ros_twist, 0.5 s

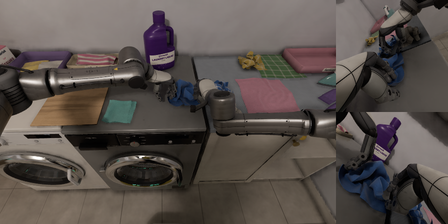R 673 -137 42, 43 4 -90, 90 9 43, 19, tips 16 33 134, 25 68 135, 7 69 135, -11 69 131. L 655 10 52, 2 -4 -100, -42 91 -5, 28, tips 15 -29 134, 25 -73 135, 7 -73 135, -11 -73 131. Base. Head 0 49. Camera 134 0 551, 66 0 -76, 0 -100 0

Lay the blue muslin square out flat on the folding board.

right_twist: {linear: {x: 0.005, y: 0.000, z: -0.027}, angular: {x: 0.00, y: -0.01, z: -0.01}}
right_gripper: {position: 0.020}
right_thumb: {thumb_x: 0.000, thumb_y: 0.000, thumb_z: 0.000}
right_index: {index_x: 0.000, index_y: 0.000, index_z: 0.000}
right_middle: {middle_x: 0.000, middle_y: 0.000, middle_z: 0.000}
right_ring: {ring_x: 0.000, ring_y: 0.000, ring_z: 0.000}
left_twist: {linear: {x: -0.001, y: -0.002, z: -0.040}, angular: {x: 0.03, y: 0.01, z: 0.00}}
left_gripper: {position: 0.028}
left_thumb: {thumb_x: 0.000, thumb_y: 0.000, thumb_z: 0.000}
left_index: {index_x: 0.000, index_y: 0.000, index_z: 0.000}
left_middle: {middle_x: 0.000, middle_y: 0.000, middle_z: 0.000}
left_ring: {ring_x: 0.000, ring_y: 0.000, ring_z: 0.000}
cmd_vel: {linear: {x: 0.000, y: 0.000}, angular: {z: 0.000}}
head: {pan: 0.00, tilt: 0.00}
